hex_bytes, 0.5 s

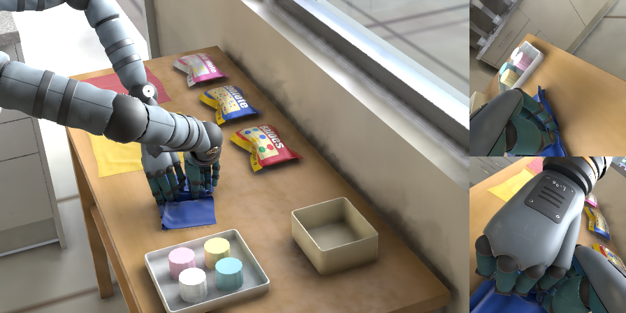R -145 925 1381, -6 100 3, -18 -3 98, 0, tips 16 34 123, 22 46 124, 3 44 123, -13 47 122, -28 49 109. L -214 924 1359, 13 99 -1, -18 3 98, 0, tips 13 -41 125, 21 -53 124, 2 -49 126, -13 -47 122, -28 -49 109. Camera 940, -3 52 85, 100 6 0

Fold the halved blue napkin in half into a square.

8078117728008007FFFFF7DE70F88181B8FB8627F78AE8328008618007FF85A8007FD8078028008007FFFFF800800800800800800800800800800800800800800800
